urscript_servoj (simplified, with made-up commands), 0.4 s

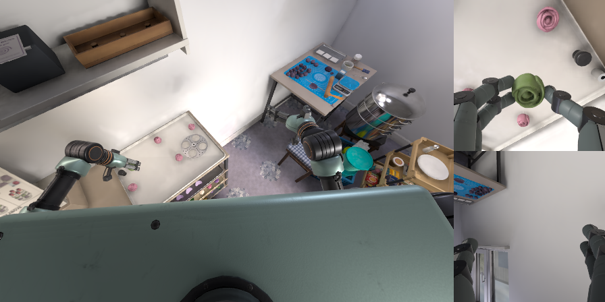R joints -18 19 140 3 -56 -73, 500 -270 1198, 91 0 -42, 0 100 0, 126, tips 0 -75 146, 12 74 147, -12 74 147. L joints -15 50 107 48 -77 -88, 395 428 985, 15 -3 -99, 19 98 0, 33, tips 0 25 145, 12 -26 146, -12 -24 146. Torso joints 918. Base. Camera 118 -5 1658, 43 -3 -90, -7 -100 0
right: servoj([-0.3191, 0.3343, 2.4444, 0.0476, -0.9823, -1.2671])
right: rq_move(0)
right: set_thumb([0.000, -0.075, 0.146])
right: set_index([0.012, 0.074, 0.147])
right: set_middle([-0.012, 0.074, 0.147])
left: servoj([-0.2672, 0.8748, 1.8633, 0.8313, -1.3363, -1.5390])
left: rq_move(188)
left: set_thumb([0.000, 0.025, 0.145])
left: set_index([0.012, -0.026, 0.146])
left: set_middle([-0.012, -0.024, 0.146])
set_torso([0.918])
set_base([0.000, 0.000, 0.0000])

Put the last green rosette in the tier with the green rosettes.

right: servoj([-0.3158, 0.3386, 2.4399, 0.0492, -0.9816, -1.2629])
left: servoj([-0.2635, 0.8703, 1.8620, 0.8283, -1.3395, -1.5410])
left: rq_move(218)
left: set_thumb([0.000, 0.016, 0.142])
left: set_index([0.012, -0.017, 0.144])
left: set_middle([-0.012, -0.016, 0.144])
set_base([-0.095, 0.057, 0.2048])
